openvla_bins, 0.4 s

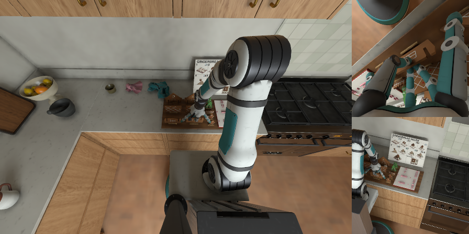R 146 7 881, 0 51 86, 2 -86 51, 2, tips 0 -9 146, 102 -33 139, 6 7 147, -6 7 147, -102 -33 139. Camera 850, 0 -51 -86

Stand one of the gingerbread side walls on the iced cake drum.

171 92 97 130 128 128 14 128 128 128 128 128 128 128 128 128 128 128 128 128 128 128
